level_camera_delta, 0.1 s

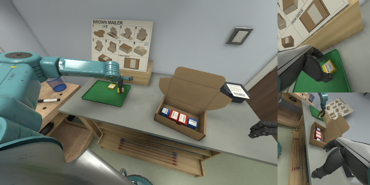R 395 301 77, 0 100 1, -51 0 86, 85, tips 15 -3 124, 21 97 125, 4 97 125. L -122 417 476, -1 100 0, 13 0 -99, 57, tips 15 -11 124, 21 -82 125, 4 -83 125. Base. Head 29 44. Camera 1335, 0 70 72, 100 0 0

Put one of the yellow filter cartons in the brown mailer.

R500500500500500500499t500500500m500500500 L500517500500500500493t500496500i500504500m501504500 B500500500
